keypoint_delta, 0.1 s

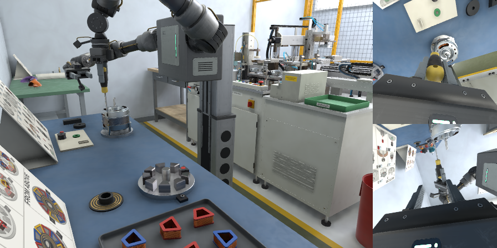R -478 150 1242, 57 6 -82, 82 0 57, 55. L -333 139 1070, -2 100 2, 4 -2 100, 33. Base. Camera 390, 0 30 96, 100 1 0

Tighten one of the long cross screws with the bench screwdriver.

R500500499501500500501500500 L500500500513501459496499530 B500500500
